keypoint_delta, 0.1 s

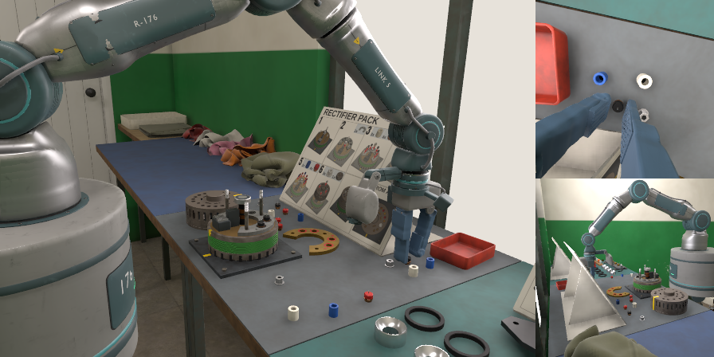R 272 378 777, 0 100 0, -92 0 -39, 20. Camera 399, 0 27 96, 100 0 0

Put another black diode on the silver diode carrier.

R500501500502501501502501501
